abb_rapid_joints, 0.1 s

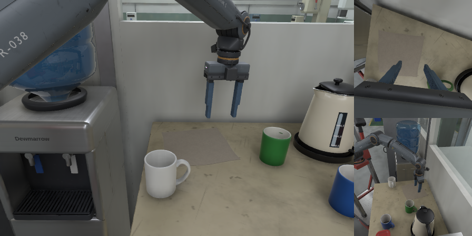R joints -7 52 60 1 70 -49, 792 95 115, -4 1 -100, 82 -57 -4, 77. Torso joints 616. Camera 167 -319 439, 65 64 -42, 71 -71 1
MoveAbsJ [-6.9,51.5,60.3,1.1,70.1,-48.9], vmax, fine, tool0;
g_MoveTo 77.0;
Set_torso [616.4];

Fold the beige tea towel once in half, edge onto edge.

MoveAbsJ [-6.9,51.5,60.7,1.1,69.7,-48.9], vmax, fine, tool0;
